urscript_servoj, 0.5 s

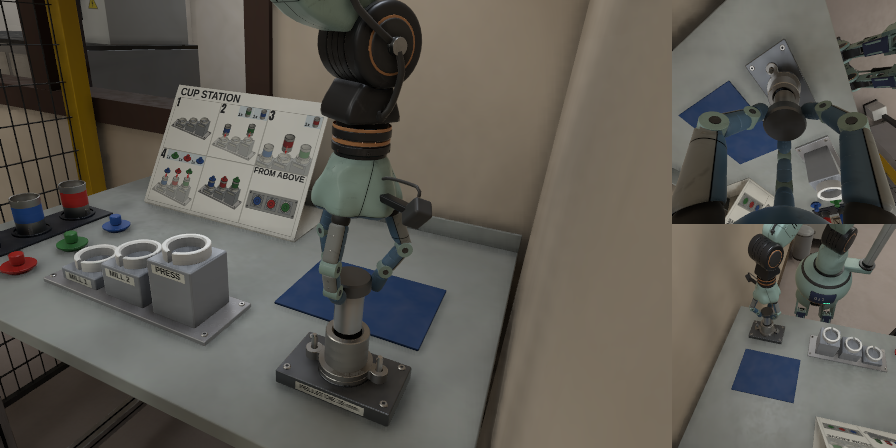R joints 35 17 108 6 49 -154, 366 -258 998, 0 0 -100, -43 90 0, 41, tips 0 -28 146, 26 16 146, -23 14 146. Torso joints 275. Camera -54 -390 1259, 86 32 -40, 36 -93 5
servoj([0.6064, 0.2952, 1.8816, 0.1014, 0.8537, -2.6871])
rq_move(182)
set_thumb([0.000, -0.028, 0.146])
set_index([0.026, 0.016, 0.146])
set_middle([-0.023, 0.014, 0.146])
set_torso([0.275])

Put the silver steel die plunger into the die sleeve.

servoj([0.6056, 0.3024, 1.8853, 0.1007, 0.8429, -2.6868])
rq_move(209)
set_thumb([0.000, -0.003, 0.135])
set_index([-0.005, -0.004, 0.128])
set_middle([0.006, -0.003, 0.128])
